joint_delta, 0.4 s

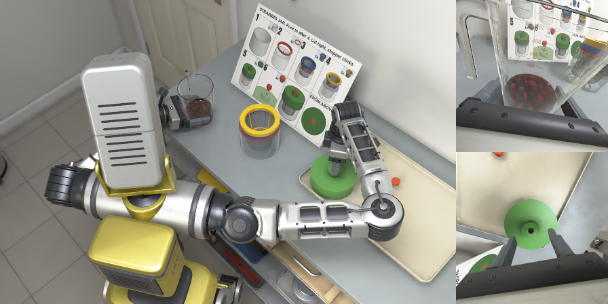R joints -46 98 49 108 96 -90 -64, 372 -414 113, 0 0 -100, -100 3 0, 64. L joints 25 28 -31 95 76 -36 140, 549 53 43, 57 -78 -27, -81 -59 0, 100. Torso joints 423. Base. Camera -415 -371 1229, 55 20 -81, 24 -97 -7

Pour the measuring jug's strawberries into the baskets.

R500499500501499500500500 L511506505527476486544485 B500500500
